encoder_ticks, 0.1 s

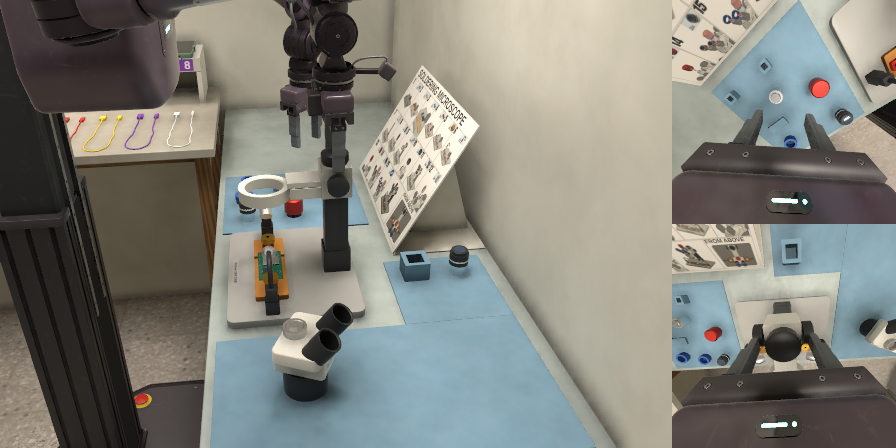R joints 98 13 -104 106 -77 4 1, 385 5 239, 0 -1 -100, 3 -100 1, 71. L joints 86 74 -110 119 -70 -12 -91, 359 316 153, 0 0 -100, -70 -72 0, 60. Torso joints 774. Base. Camera 269 -968 655, 10 86 -49, 99 -12 -1
3166,2193,869,3255,1171,2098,2060,71,3031,2887,799,3400,1251,1910,1011,60,774,0,0,2048

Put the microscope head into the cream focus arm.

3184,2192,867,3260,1175,2114,2065,71,3033,2888,800,3402,1247,1911,1012,60,773,0,0,2048
